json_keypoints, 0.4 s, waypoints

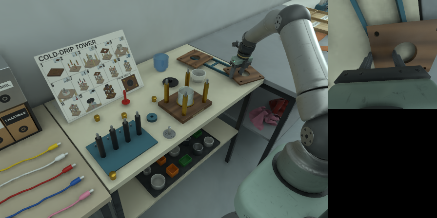R 558 -425 20, 12 1 -99, -25 -97 -4, 55. Base. Camera 30 561 690, 57 -49 -66, -65 -76 1
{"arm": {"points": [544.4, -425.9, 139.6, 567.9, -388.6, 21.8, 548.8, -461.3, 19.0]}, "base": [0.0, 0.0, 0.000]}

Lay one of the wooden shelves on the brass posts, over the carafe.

{"arm": {"points": [543.9, -424.9, 155.6, 566.1, -392.6, 37.6, 549.7, -455.3, 35.2]}}
